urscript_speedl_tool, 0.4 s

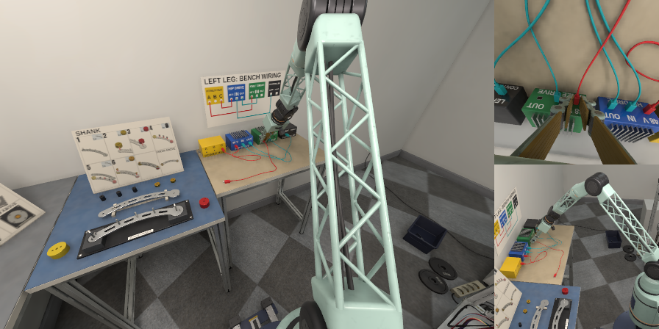R 111 556 1059, -25 80 54, -91 0 -42, 20. Base. Camera 614, 0 59 81, 100 0 0

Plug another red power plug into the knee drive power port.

speedl(in_tool([0.022, 0.004, -0.063, -0.13, 0.04, -0.17]), a=5)
rq_move(210)
set_base([0.000, 0.000, 0.000])
